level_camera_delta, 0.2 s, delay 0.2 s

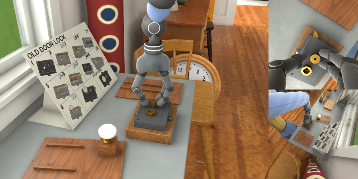R 62 491 837, 1 100 -1, 98 -1 19, 29, tips 0 -26 177, 15 26 178, -15 25 178. Base. Camera 580, 0 47 88, 100 0 0

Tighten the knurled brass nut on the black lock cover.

R501500498500408501501t500500500i500500500m500500500 B500500500
